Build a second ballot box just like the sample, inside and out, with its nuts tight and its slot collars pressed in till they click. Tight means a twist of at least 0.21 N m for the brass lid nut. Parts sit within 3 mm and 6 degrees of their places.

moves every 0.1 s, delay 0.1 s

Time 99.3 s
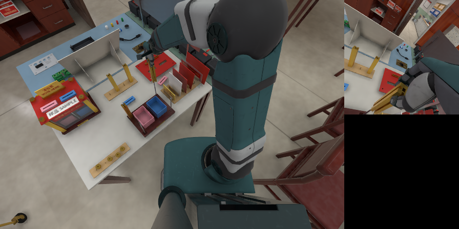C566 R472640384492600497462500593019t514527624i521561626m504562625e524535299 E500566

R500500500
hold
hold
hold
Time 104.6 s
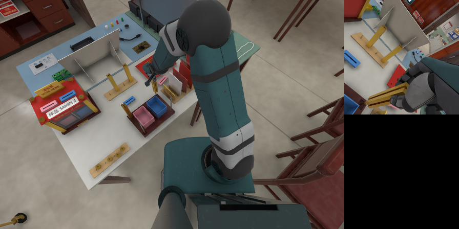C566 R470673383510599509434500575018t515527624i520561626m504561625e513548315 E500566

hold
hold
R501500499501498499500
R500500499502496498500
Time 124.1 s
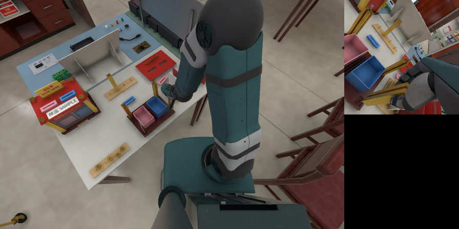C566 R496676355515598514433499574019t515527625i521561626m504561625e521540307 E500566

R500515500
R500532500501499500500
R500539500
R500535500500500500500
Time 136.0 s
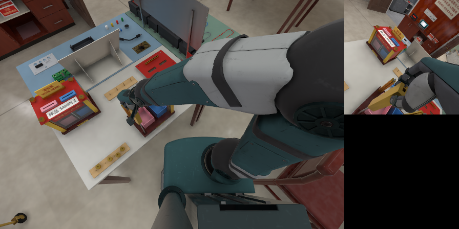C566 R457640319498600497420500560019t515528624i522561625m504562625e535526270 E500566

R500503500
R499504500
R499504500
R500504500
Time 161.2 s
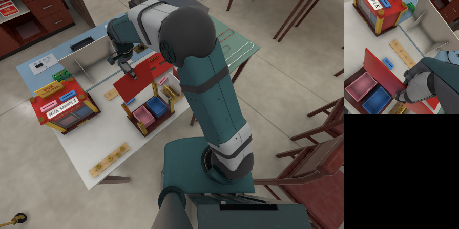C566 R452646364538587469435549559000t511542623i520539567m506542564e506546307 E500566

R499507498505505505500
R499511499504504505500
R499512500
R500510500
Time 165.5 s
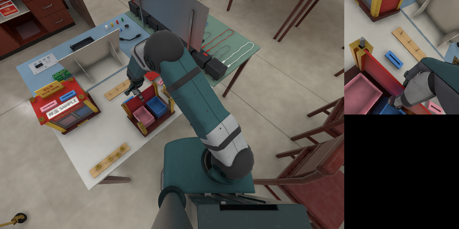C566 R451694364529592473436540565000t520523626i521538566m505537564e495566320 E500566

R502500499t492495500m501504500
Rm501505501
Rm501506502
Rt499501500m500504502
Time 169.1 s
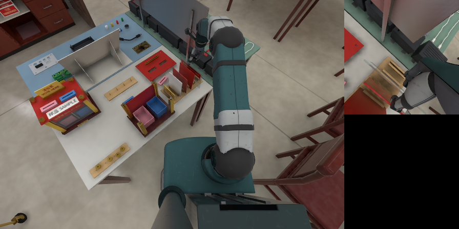C566 R529682421455580460560560553000t515528622i521539566m505540564e540582345 E500566

hold
R500506500
R500513500
R499519500
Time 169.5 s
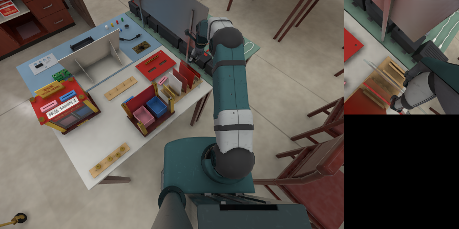C566 R529685421455580460560560553000t515528622i521539566m505540564e540584346 E500566

R498523500
R498523498501500500500
R497519497
R497515497
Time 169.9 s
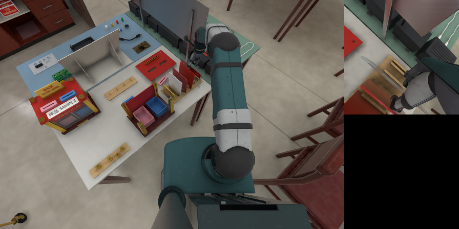C566 R528694420455580460560560553000t515528622i521539566m505540564e540589347 E500566

R498512498
R499507499
hold
hold
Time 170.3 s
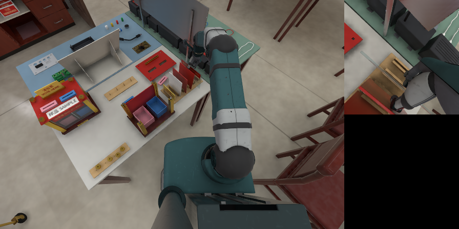C566 R528698420455580460560560554000t515528622i521539566m505540564e539590348 E500566

Rt501487500
R500500500t500496500
Rt501518497
hold
Rt502522495
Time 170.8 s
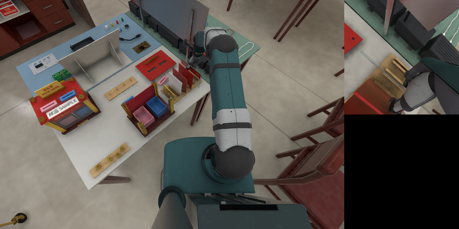C566 R528698420455580460560560554000t516533622i521539566m505540564e539590348 E500566

Rt503522493
Rt503521492
Rt502521492i499500501
Rt501518492i499498501
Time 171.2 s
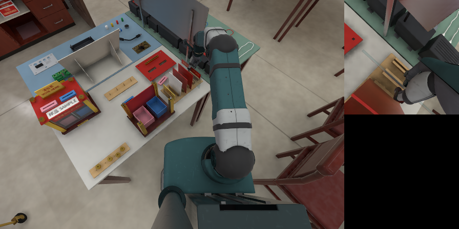C566 R528697420455580461559560554000t517546619i521540566m506542564e539590348 E500566

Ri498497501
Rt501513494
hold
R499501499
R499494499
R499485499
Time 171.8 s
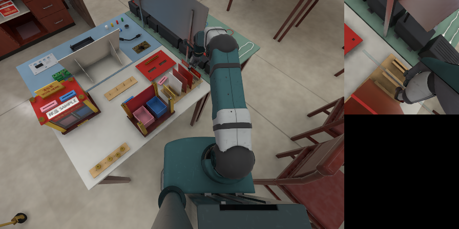C566 R528697420455580461559560554000t516547619i519539567m505542564e539589348 E500566

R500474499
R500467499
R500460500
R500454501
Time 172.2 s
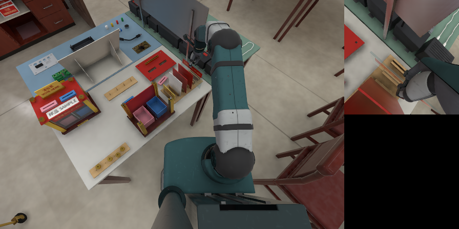C566 R528687420455580461560560554000t517555615i519539567m505540564e539583346 E500566

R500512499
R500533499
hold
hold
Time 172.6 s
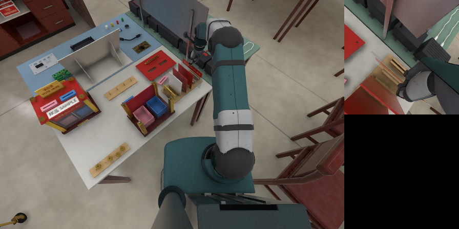C566 R528686419455580460560560553000t517555615i519539567m505540564e539582345 E500566

hold
Rt501493504i501500499
Rt501486505
Rt501487504
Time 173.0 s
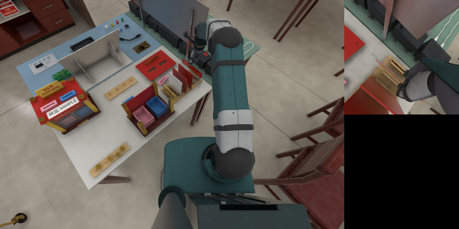C566 R528686420455580460560560554000t517554616i519539567m505540564e539582345 E500566

Rt500488503
Rt499489502
Rt498490501
Rt499493501
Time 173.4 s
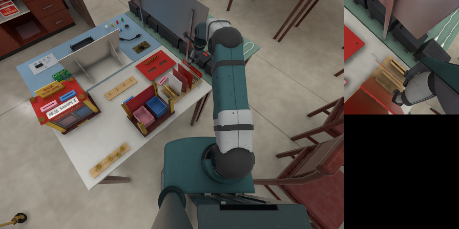C566 R528686420455580460560560554000t517536621i520539566m505540564e539582345 E500566

Rt499496500
hold
hold
R503504502
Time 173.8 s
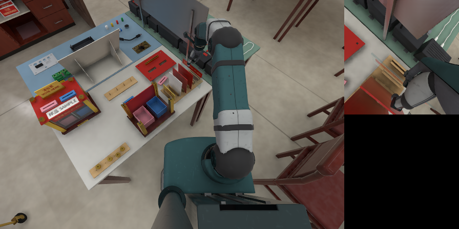C566 R528686420455580460560560554000t516531621i520539566m505540564e539582345 E500566

R507509504t500501500
R508513506
R508515505
R505517502500499500500
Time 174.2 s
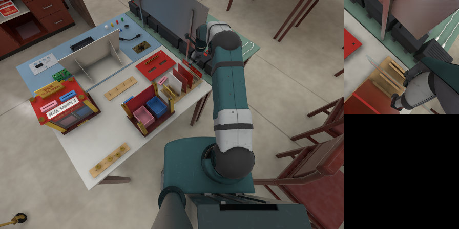C566 R531691422455580460560560553000t516532621i520539566m505540564e541588347 E500566

R501517500
R499514500
R499511499
R499506499
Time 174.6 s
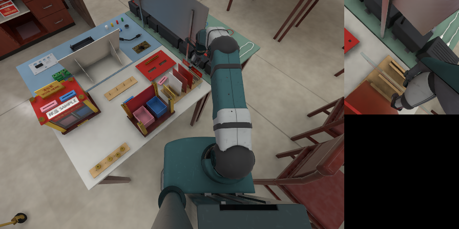C566 R531697422456580460559560554000t516532621i520539566m505540564e541592348 E500566

hold
R500500500
hold
Rt500486501
Rt501500500
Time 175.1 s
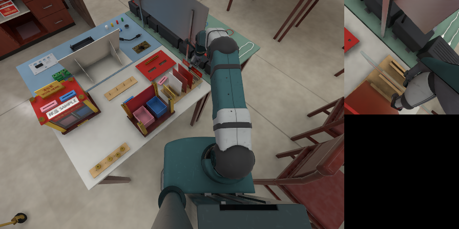C566 R531698422455580460559560554000t516529622i520539566m505540564e541592348 E500566

Rt502521496
Rt501522496
Rt502522494
Rt503521492
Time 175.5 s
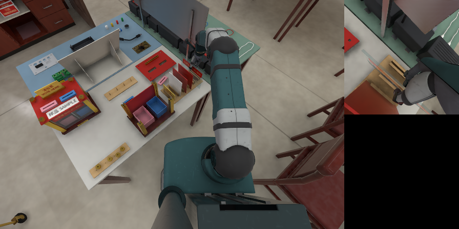C566 R531698422456580460559560554000t517544619i520539566m505541564e541592349 E500566

Rt504521491
Rt504520491i500499500m500498500
Rt504520491i500498500m500498500
Ri500496500
Rt503517493
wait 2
R497497498
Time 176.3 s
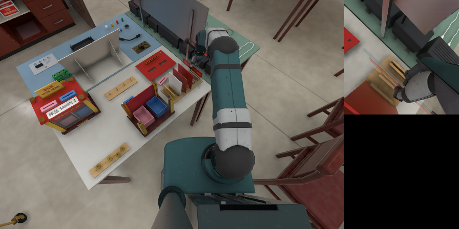C566 R531697422456580460559560555000t519547620i521539567m506542564e541592349 E500566

R495492496
R497484497
R499479498i500498500
R500481499
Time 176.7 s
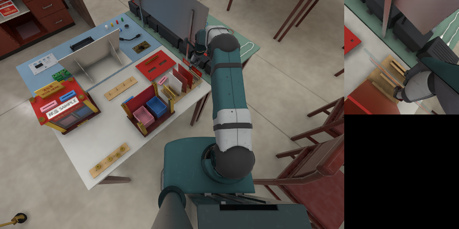C566 R530693421456580460559560555000t519547620i521539567m506542564e540587347 E500566

R499485499499500500500
R499491500
Rt501517492
R501500500
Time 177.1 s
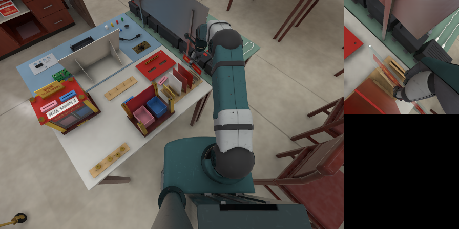C566 R529688421456580460559560554000t520547620i521540568m506541564e540584346 E500566

hold
R500498500
R500491500
R500483500
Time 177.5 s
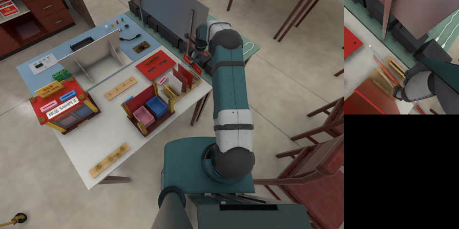C566 R530687421456580460559560554000t520547620i521540568m506541564e540584346 E500566

R500474500
R500467500
R500458500
R501452499
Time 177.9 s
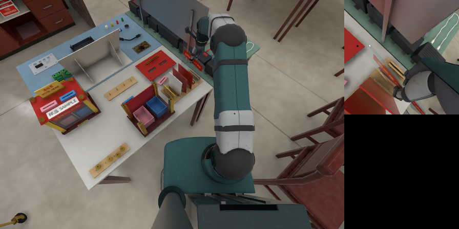C566 R529675421456580460559560554000t520547620i521540568m505541564e540576343 E500566

R501448499
R499446499
R495447496
R489452491
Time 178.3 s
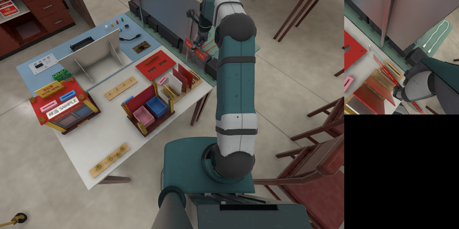C566 R529652420456580460559560554000t520547620i521540568m505541564e540565337 E500566

R476466481
R465482471499498500500
R461493465500494500500
R461497463500489500500
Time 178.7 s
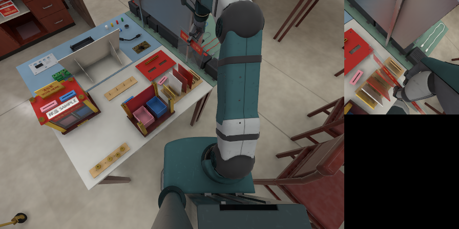C566 R518640410456580459558560556000t520547620i521540568m505541564e535553327 E500566

R462499463500483500500
R462500462501478500500
R463500460501474500500
R465499458501471500500
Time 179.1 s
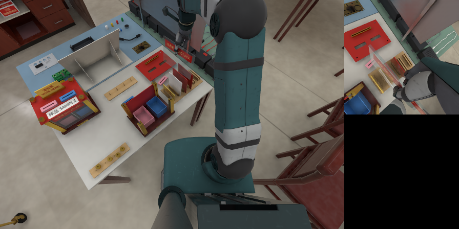C566 R501640393469581450540559570000t520547620i521540568m505541564e528545317 E500566

R467499456502470500500
R469499455502469500500
R472499453502468500500
R474499452501468499500
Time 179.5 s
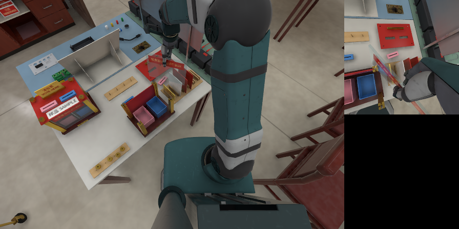C566 R488640373495583444504556582000t520547620i521540568m505541564e524538305 E500566

R477499451501468499500
R480499451502467500500
R484499451502467500500
R487500452502468500500
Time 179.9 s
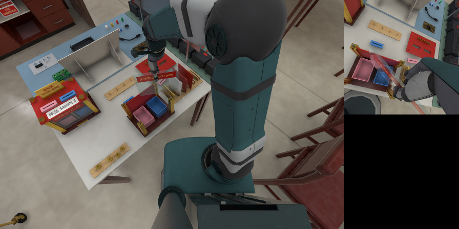C566 R480640352522584451464554576000t520547620i521540568m505541564e524533293 E500566

R490505457502470500500
R493510465502475500500
R496514480501486500500
R498515494
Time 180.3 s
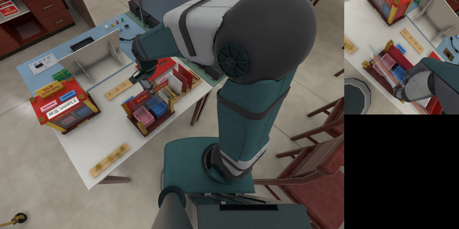C566 R477643336540585467436552557000t520547620i521540568m505541564e524531287 E500566

R499510500
hold
R500499499500500500500
hold
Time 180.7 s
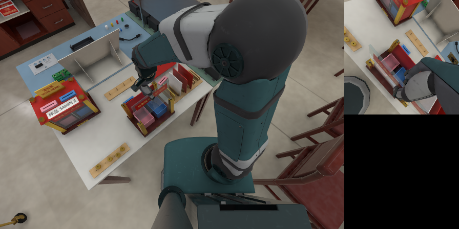C566 R477647335540585467436552556000t521547620i521540568m505541564e523531287 E500566

R500500500
R500505501500499500500
R501510501500498500500
R501512501
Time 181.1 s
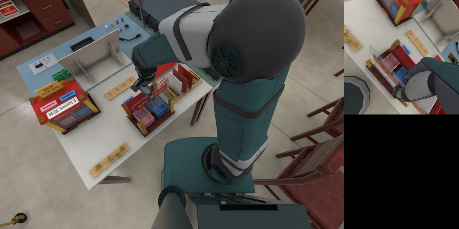C566 R477648335541585467435552555000t521547620i521540568m505541564e522532289 E500566

R500511500
R500506500500500500500
R500502500
hold
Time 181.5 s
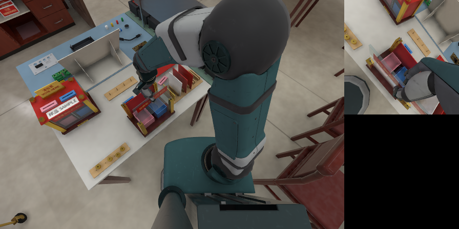C566 R477652335541585468435552555000t521547620i521540568m505541564e520533290 E500566

hold
hold
R500501501
R501503501
R500505500
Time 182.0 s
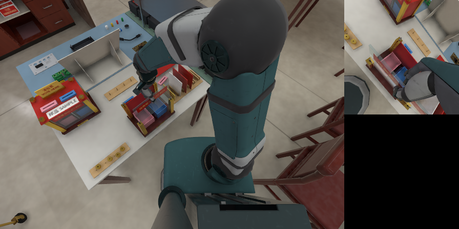C566 R477653336541585468435552555000t521547620i521540568m505541564e520533291 E500566

R500505499
R500505500
R500505500
R500505500
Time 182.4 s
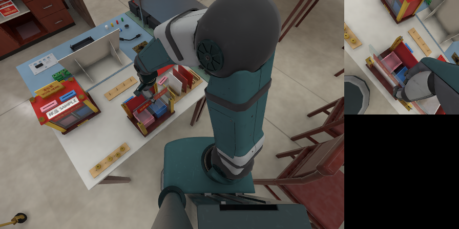C566 R477655336541585468435552555000t521547620i521540568m505541564e519534292 E500566

R500504500
hold
hold
hold
R500503500500501500500
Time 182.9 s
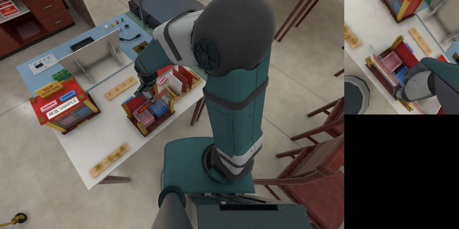C566 R477657336541585468435552555000t521547620i521540568m505541564e518534293 E500566

R501507500
R501510501
R501514501
R502520501
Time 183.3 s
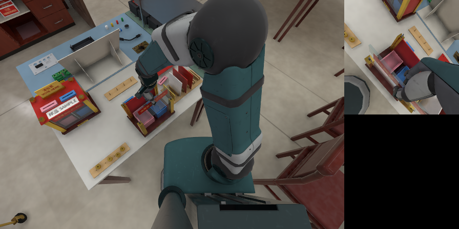C566 R477661336541585467435553555000t521547620i521540568m505541564e516536295 E500566

R502525501
R502531501
R501536501
R501539500
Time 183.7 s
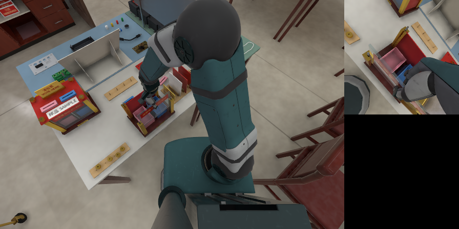C566 R478673336541585467436553555000t521547620i521540568m505541564e512540301 E500566

R501539500
R501535500
R501529500
R501521500
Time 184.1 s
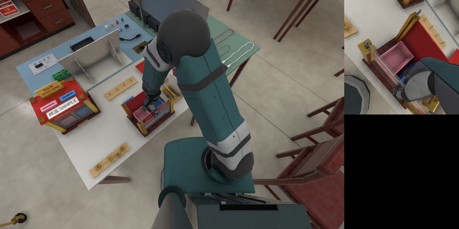C566 R478690336541585467436553555000t521547620i521540568m505541564e503551311 E500566

R501514500
R501507500
hold
R501501500
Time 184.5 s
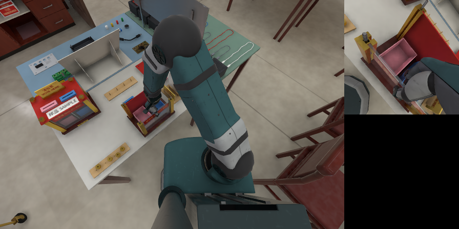C566 R478694336541585467435552556000t521547620i521540567m505541564e501554313 E500566

hold
Rt495493503i499499499
Rt496484503
Rt498486502
Rt501489500
Rt499487501i501500501
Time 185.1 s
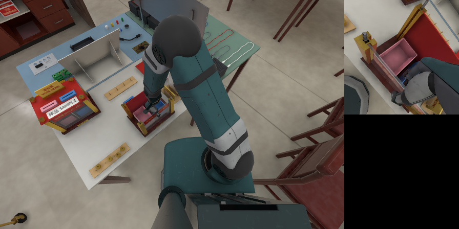C566 R478694336541585467435552555000t518534623i520539566m505540564e501554313 E500566

Rt497490501
Rt497495500
Rt498500500i499500500
Ri499500499
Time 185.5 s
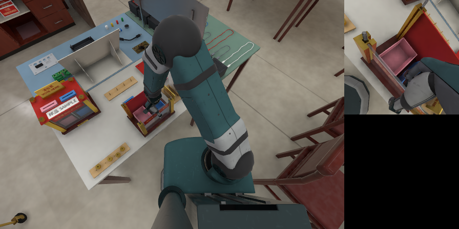C566 R478694336541585467435553555001t516524623i521539567m505540564e501554313 E500566

hold
hold
R499494501
R497486503
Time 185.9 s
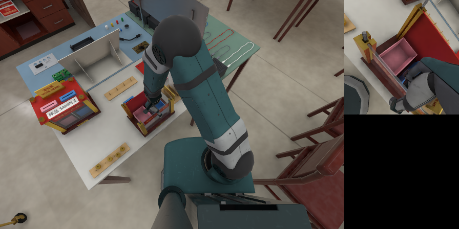C566 R478693336541585467435553555000t515525624i520539566m505540564e502553313 E500566

R498474502t501501500
R500465502500499500500t502502500
R503464508500494499500t502501500
R506470517500487498500
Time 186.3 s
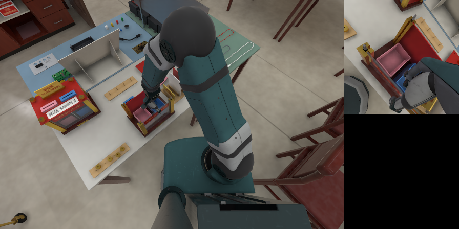C566 R478680339542585469433552553000t517526624i520539566m505540564e507545307 E500566

R510483529500478497500t501499500
R514495539499472496500t501499500
R518501544499469496500t500499500
R520502545500468497500t500499500
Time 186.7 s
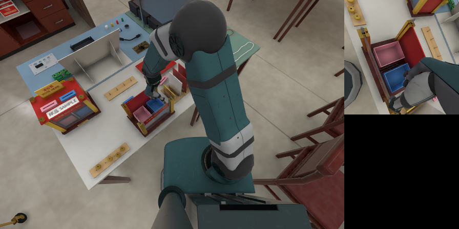C566 R484676355555582488421556524000t518525624i520539566m505540564e511547312 E500566

R521501544500468497500t500499500
R522500544499469497500
R522501545499469498500
R523502545499469498500
